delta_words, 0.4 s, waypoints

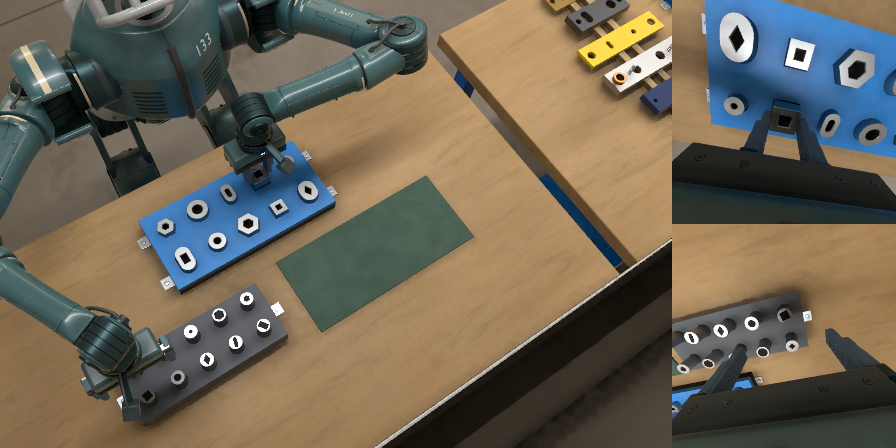R -258 1121 222, 0 100 0, -84 0 -54, 110. L -83 1188 644, 0 100 0, -84 0 -55, 36. Base. Camera 1253, 6 91 41, 100 -6 0

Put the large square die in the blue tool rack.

L down 7 tipaway 0 close 35 B500500500
